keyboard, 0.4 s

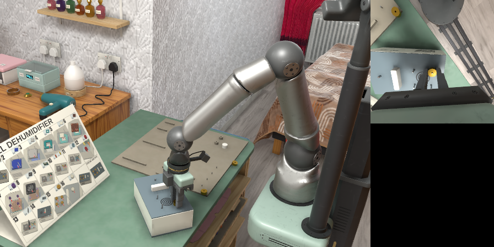R 12 822 1013, 0 100 0, 49 0 -87, 21. Base. Camera 921, 2 47 88, 100 -5 0

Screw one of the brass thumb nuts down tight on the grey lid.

> e15 x10
